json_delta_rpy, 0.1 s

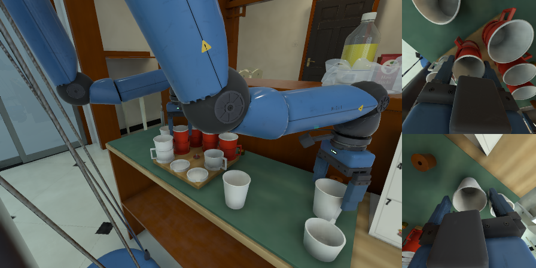R 479 -438 88, 0 0 -100, -70 -71 0, 92. L 452 91 115, 0 0 -100, 71 -70 0, 66. Base. Camera -3 -444 393, 68 63 -38, 67 -74 -2

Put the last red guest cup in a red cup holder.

{"right": {"position": {"x": -0.2, "y": 0.0, "z": -2.8}}, "left": {"position": {"x": 0.1, "y": 0.0, "z": -4.5}}}
